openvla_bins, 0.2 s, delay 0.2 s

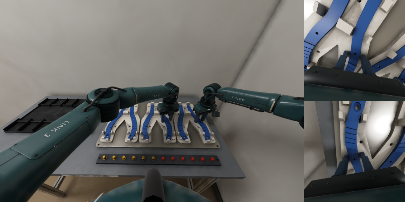R 287 114 612, 0 79 62, -96 18 -23, 38. L 87 111 614, -2 78 62, 96 -17 23, 41. Base. Camera 1363, 0 -79 -62

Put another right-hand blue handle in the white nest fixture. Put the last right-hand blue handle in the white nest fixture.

128 125 125 128 128 128 104 128 125 125 128 128 128 104 128 128 128
